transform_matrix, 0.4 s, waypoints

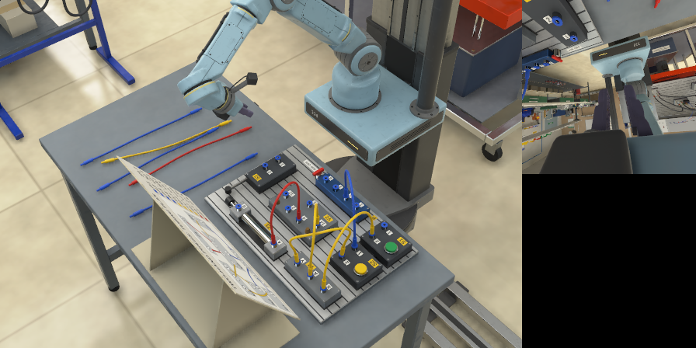R 501 53 201, -65 6 -75, -10 -99 0, 20. Base. Camera 1202 1160 1398, -37 -56 -74, -80 60 -5
matrix: 0.749 -0.100 -0.655 0.501 -0.078 -0.995 0.063 0.053 -0.658 0.004 -0.753 0.201; gripper: 0.020
base: 0.000 0.000 0.000

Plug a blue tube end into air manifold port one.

matrix: 0.646 -0.072 -0.760 0.498 -0.045 -0.997 0.056 0.038 -0.762 -0.002 -0.647 0.044
